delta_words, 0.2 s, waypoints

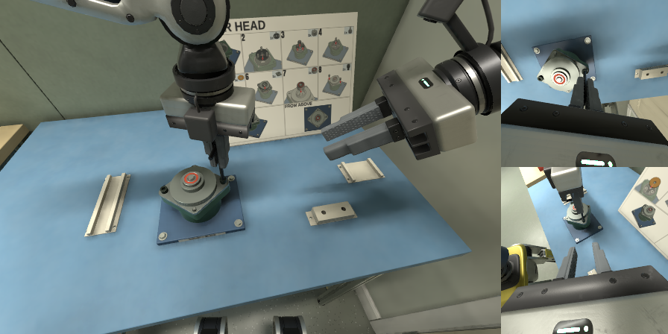R 115 185 212, -76 64 11, 15 0 99, 30. L -53 247 236, 0 100 0, 98 0 -21, 5. Base. Camera 391, 0 75 66, 100 0 0

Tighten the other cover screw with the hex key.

R tipaway 0 L left 1 near 1 cw 27 close 5 B500500500
